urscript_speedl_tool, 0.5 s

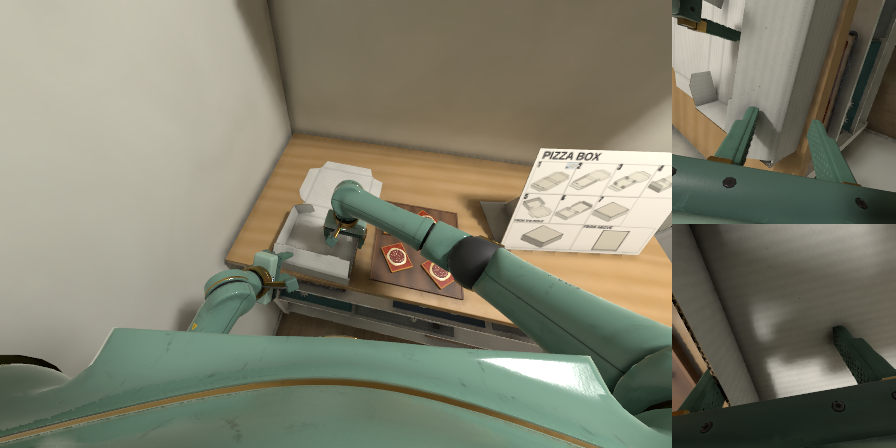R 25 619 346, -2 100 1, -97 -3 25, 95. L -135 567 240, 27 76 59, -19 65 -74, 51. Base. Camera 1512, 0 83 55, 100 0 0

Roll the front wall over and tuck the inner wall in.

speedl(in_tool([-0.001, 0.001, 0.002, 0.00, 0.00, 0.00]), a=5) # right
rq_move(36) # right
speedl(in_tool([-0.003, -0.011, 0.023, -0.08, -0.04, 0.00]), a=5) # left
rq_move(154) # left
set_base([0.000, 0.000, 0.000])
